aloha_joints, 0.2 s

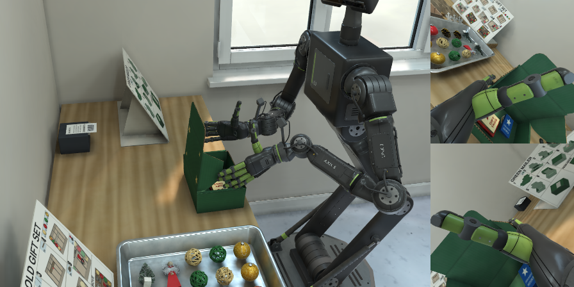R joints 10 18 -54 115 -56 -53 159, 470 10 967, 70 72 -3, 72 -70 -2, 96, tips 122 2 32, 26 141 99, 6 141 114, -17 141 101, -33 112 96. L joints 1 48 -31 137 -4 -53 140, 437 142 963, 56 -77 -31, -73 -64 25, 96, tips 122 -1 32, 26 -142 99, 6 -141 113, -18 -145 97, -38 -123 85. Torso joints 441. Base. Camera 802 1416 1791, -20 -84 -51, -98 22 2
[0.018, 0.832, -0.537, 2.391, -0.074, -0.931, 2.440, 1.00, 0.122, -0.001, 0.032, 0.026, -0.142, 0.099, 0.006, -0.141, 0.113, -0.018, -0.145, 0.097, -0.038, -0.123, 0.085, 0.176, 0.309, -0.943, 2.007, -0.979, -0.923, 2.769, 1.00, 0.122, 0.002, 0.032, 0.026, 0.141, 0.099, 0.006, 0.141, 0.114, -0.017, 0.141, 0.101, -0.033, 0.112, 0.096, 0.441, 0.000, 0.000, 0.000]

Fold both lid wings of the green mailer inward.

[0.008, 0.897, -0.496, 2.379, -0.016, -0.871, 2.451, 1.00, 0.122, 0.000, 0.031, 0.026, -0.141, 0.099, 0.005, -0.140, 0.114, -0.018, -0.145, 0.097, -0.038, -0.123, 0.084, 0.203, 0.347, -0.912, 2.073, -0.802, -0.945, 2.660, 1.00, 0.122, 0.000, 0.031, 0.027, 0.142, 0.099, 0.006, 0.141, 0.114, -0.017, 0.140, 0.102, -0.033, 0.112, 0.096, 0.441, 0.000, 0.000, 0.000]
